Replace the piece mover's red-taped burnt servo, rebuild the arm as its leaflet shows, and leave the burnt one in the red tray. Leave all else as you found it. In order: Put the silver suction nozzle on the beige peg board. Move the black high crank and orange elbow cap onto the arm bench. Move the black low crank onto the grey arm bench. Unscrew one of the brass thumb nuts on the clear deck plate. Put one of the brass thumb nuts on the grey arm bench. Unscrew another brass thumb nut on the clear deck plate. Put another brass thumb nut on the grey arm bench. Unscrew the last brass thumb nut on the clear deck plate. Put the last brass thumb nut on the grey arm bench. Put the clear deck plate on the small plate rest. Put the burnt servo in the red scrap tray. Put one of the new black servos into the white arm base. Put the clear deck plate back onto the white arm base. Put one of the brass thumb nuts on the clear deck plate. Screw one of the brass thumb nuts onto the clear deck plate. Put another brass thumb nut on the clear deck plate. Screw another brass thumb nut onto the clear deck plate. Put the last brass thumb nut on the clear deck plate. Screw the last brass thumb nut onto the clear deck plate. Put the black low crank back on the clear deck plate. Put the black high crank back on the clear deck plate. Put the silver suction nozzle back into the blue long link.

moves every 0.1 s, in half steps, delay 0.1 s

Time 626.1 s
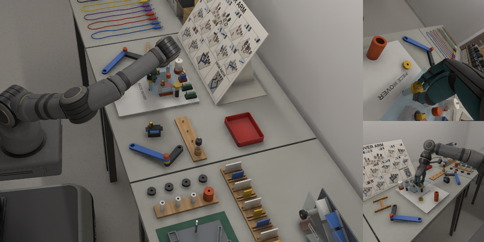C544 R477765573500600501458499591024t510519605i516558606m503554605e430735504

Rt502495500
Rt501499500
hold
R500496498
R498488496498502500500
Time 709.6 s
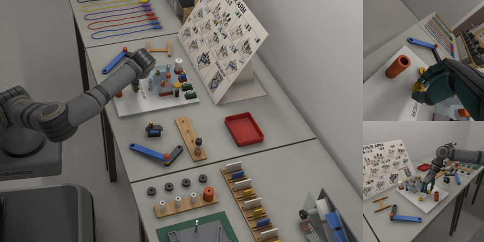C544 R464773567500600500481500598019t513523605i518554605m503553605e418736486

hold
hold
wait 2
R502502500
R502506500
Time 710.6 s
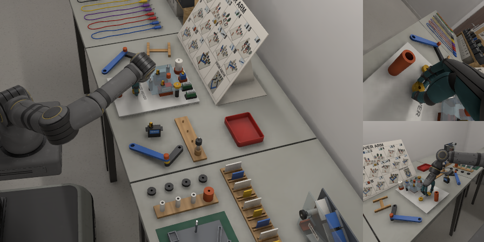C544 R464775567500600500481500598019t513523605i518554605m503553605e419737485

R500512500
R500514500
R500498500
hold
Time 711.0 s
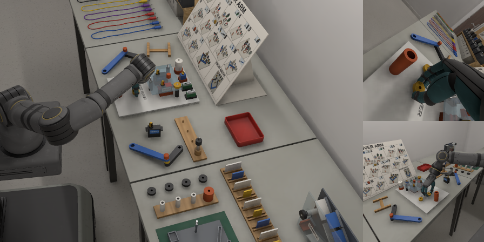C544 R464776567500600500481500598019t512523605i518554605m503553604e419737485

hold
hold
hold
hold
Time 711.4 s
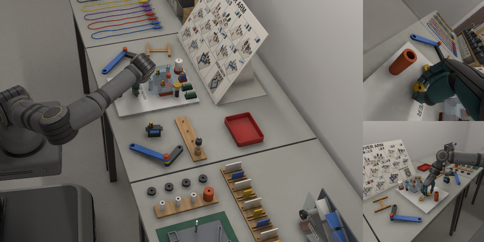C544 R464776567500600500481500598019t512523605i518554605m503553605e419737485

Rt501508498i500494498m500498499
Rt500501500i500499500m500499500
Rt500499500i500501500m500501500
Rt500499500i500502500m500502500
Rt500498500i500502500m500503500
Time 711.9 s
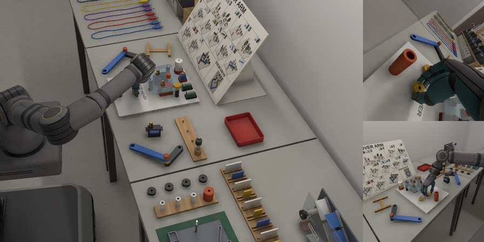C544 R464776567500600500481500598021t512521605i518555605m503554605e419737485

Rt500498500i500503500m500503500
Rt500493499i500507500m500508500
Rt501495500
hold
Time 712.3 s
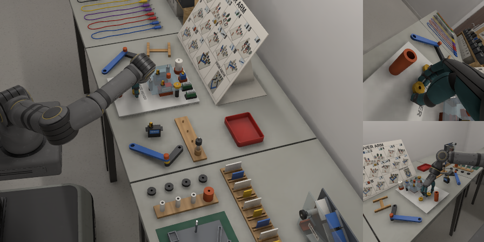C544 R464776567500600500481500598030t512517604i518560605m503560605e419737485

hold
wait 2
R500490498
R500476498
R500452498
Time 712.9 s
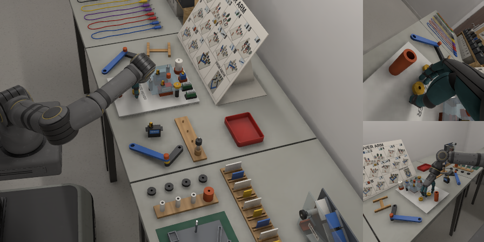C544 R464775567500600500481500598036t513515605i518563605m503563605e419737485

R500432498500502500500
R506432500500514500500
R510444498500528500500
R516456498500540500500
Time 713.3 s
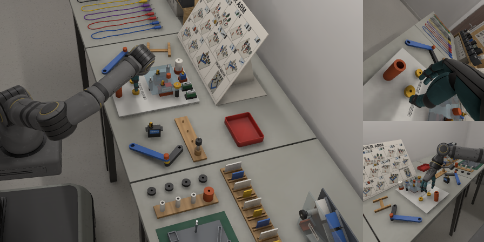C544 R464766567500600500484500599036t513515605i518563605m503563605e418733486

R518462498500546500500
R518464500500548500500
R518468500500546500500e472466498
R514476500500534500500
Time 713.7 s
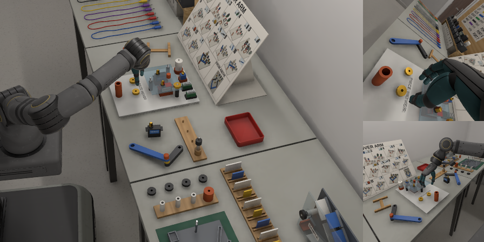C544 R467760567500600500510500599036t513515605i518563605m503563605e412726486

hold
hold
hold
hold
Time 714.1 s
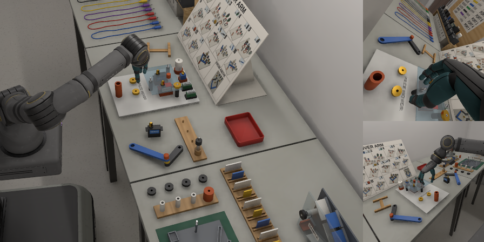C544 R468758567500600500519500598036t513515605i518563605m503563605e411724486

R506500498500516500500
R514500498500532500500
R520502496500546500500
R524502496500552498500
R524500496502554498500
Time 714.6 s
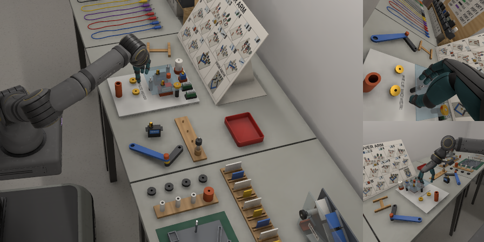C544 R470758566500600500531500595036t513515605i518563605m503563605e409722487

R526500496502554498500
R526500496502554500500
R526500498500554500500
R526500498500554500500
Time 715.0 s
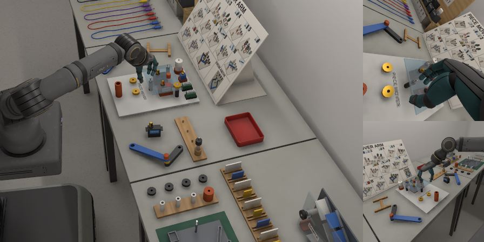C544 R473758566500600500556500583036t513515605i518563605m503563605e403715489

R526500498500554500500
R526500498500554500500
R526500498500554500500e474458560
R526500500500554498500
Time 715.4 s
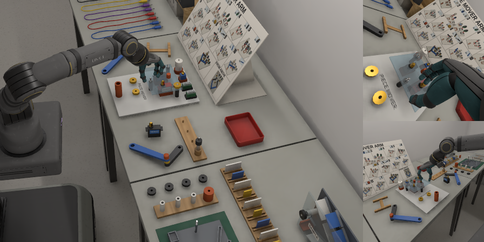C544 R477759566500600500578500563036t513515605i518563605m503563605e399707497

R528500500500554498500
R528500500500554498500
R528500500500554500500
R528500498500554500500
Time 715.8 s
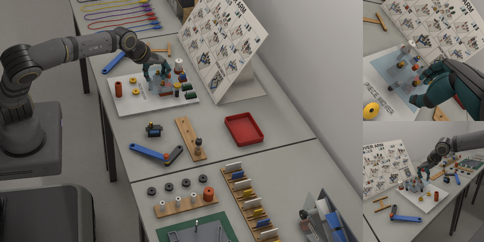C544 R481759566500600500592500539036t513515605i518563605m503563605e395701507

R526500496500554500500
R526500496500554498500
R526500494500554498500
R526500496500554498500
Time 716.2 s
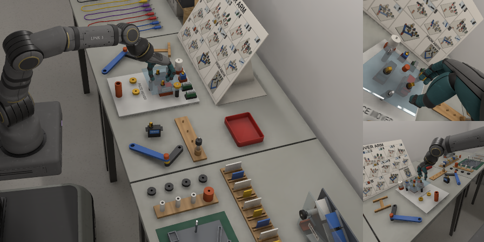C544 R486759565500600500600500507036t513515605i518563605m503563605e396698519

R526500496500554500500
R526500500500554500500
R526500500500554500500
R526500500498556498500
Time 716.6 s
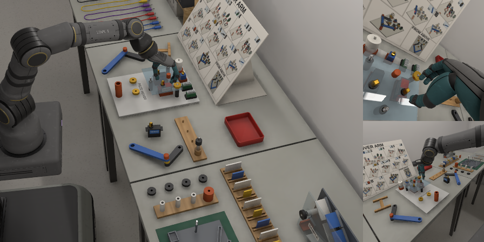C544 R489759565500600501598500482036t513515605i518563605m503563605e400700521

R526500498498556498500e554528522
R526502498498554500500
R526502498500554500500
R526502498500554500500
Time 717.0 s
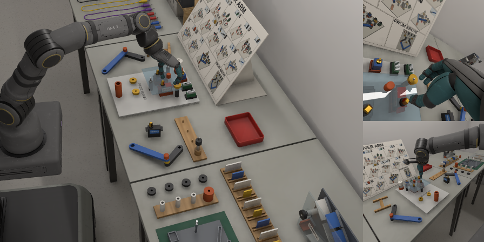C544 R493759565500600500589500455036t513515605i518563605m503563605e408703525

R526502500500554500500
R524502498500554500500
R524502498500552500500
R516500498500538500500
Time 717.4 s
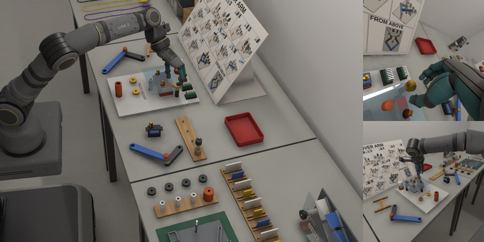C544 R497759565500600500573500431036t513515605i518563605m503563605e416709530

R510500500
hold
hold
hold
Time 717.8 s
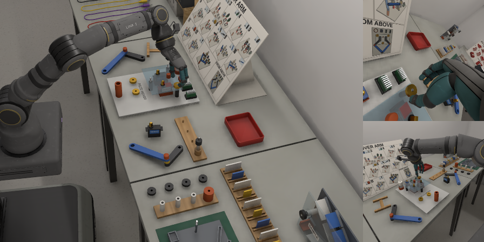C544 R499760565500600500560500420036t513515605i518563605m503563605e420714535

hold
R500502498
R500506498
R500512498
R500514498
R502516498
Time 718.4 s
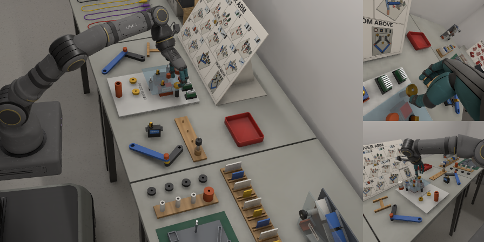C544 R499761565500600500560500420036t513515605i518563605m503563605e420714535

R502514498
R502514498
R502514500
R500514500
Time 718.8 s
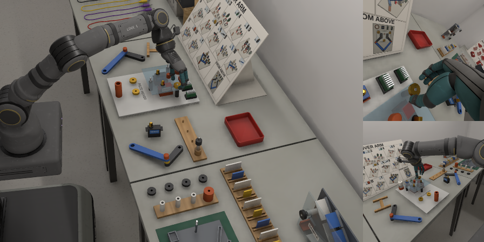C544 R499763565500600500560500420036t513515605i518563605m503563605e420714534

R500514500
R500510500
R500506498
hold
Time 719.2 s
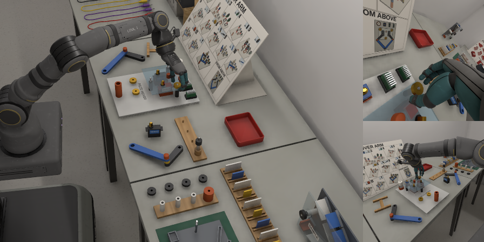C544 R500765565500600500560500420036t513515605i518563605m503563605e421714534

hold
hold
Rt500507500i500495500m500496501
hold
Rt500507500m500496500
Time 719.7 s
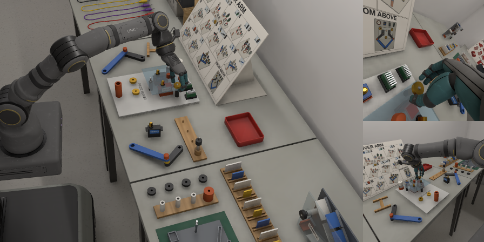C544 R500765565500600500560500420032t513517605i518561605m503562605e421714534

Rt500506500i500495500m500494500
Rt500500499i500495500m500494500
hold
Rm500494500
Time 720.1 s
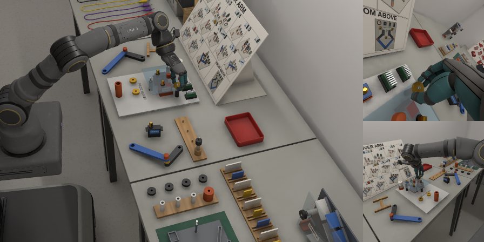C544 R499765565500600500560500420023t513520604i518556605m503555606e421714534

Ri499500500m500494500
Rt500500501m500494500
R500500500t500503500i500497499m500499499
Rt501510498i500493498m501497498
Rt501513497i500491498
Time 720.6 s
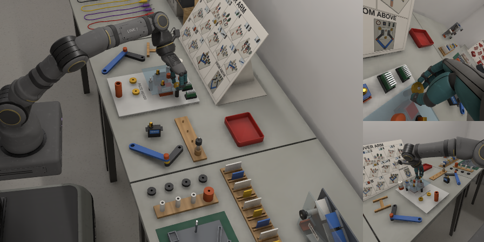C544 R500765565500600500560500420020t513521604i518554605m503551606e421714534

Rm500496498
Rt501512497i499491498m500494498
hold
R500500500500492500500
R500500500500476500500
R500500500500460500500
R500500500500448500500e474474460
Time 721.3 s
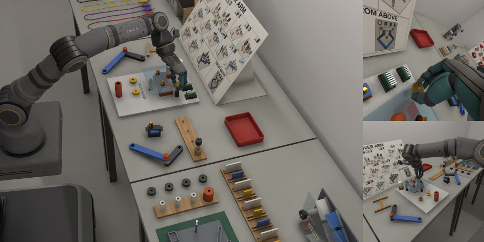C544 R500765565500600500563500422019t513521604i517554605m503551606e420714534

R500500500500444500500
R500500500500442500500
R500500502500442500500t497514496i500490497
R500500502500440500500t496516496i500489497
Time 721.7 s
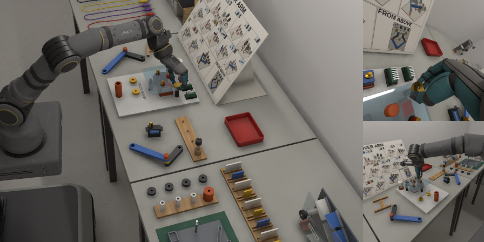C544 R499766565500600500582500442018t517521604i517554605m503550605e416710528

R500500502500440500500t495517495i500488496m501495498
R502500502500440500500t494516495
R502500502500440500500t493516495e484492458
R502500502502440500500m501494497
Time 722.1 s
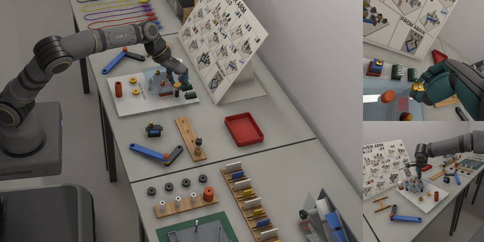C544 R499766565500600500595500470017t517522604i518554606m503550606e412707523

R500500500502440500500
R500500500502440500500
R500500500500440500500
R500500500500442500500
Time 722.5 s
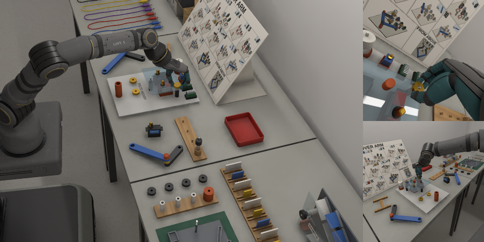C544 R500766565500600500600500501018t515522604i518554605m503551606e410706516

R500500500500442500500e516530444
R502500500500442500500
R502500498500440500500
R502500498500440500500
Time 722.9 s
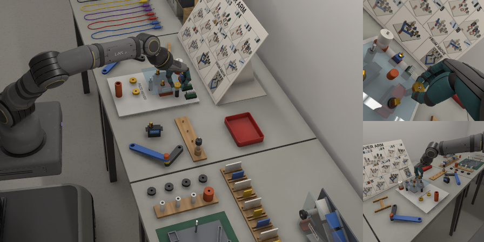C544 R499766565500600500595500532018t513522604i518553605m503552606e412710509

R500500498500440500500
R500500498500440500500
R500500500500440500500
R500500500500442500500t498514496i499490497
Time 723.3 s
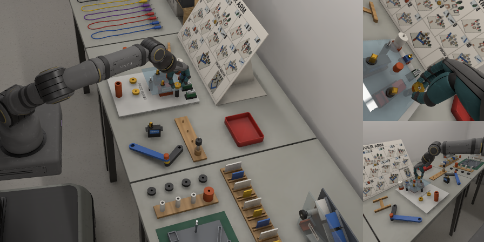C544 R499765565500600500580500559018t512522604i518553605m503552606e417717502

R500500500500442500500t498516495i499489496
R500500500500442500500t498514496i499491497m500493497
R500500498500440500500t498512497i499492498m500494498e538558502
R500500498500440500500t499514496i499491497m500493497
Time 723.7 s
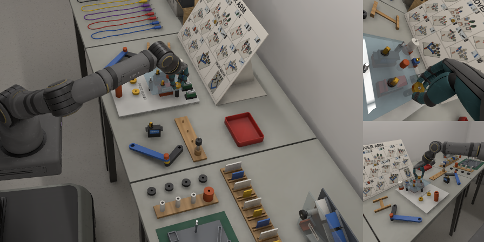C544 R499765565500600500559500581018t512522604i518553605m503551606e422725499

R500500498500440500500t500516495i499490496m501493497
R500500498500440500500t500517495i499489496m501492497
R500500498500442500500
R500500498500442500500
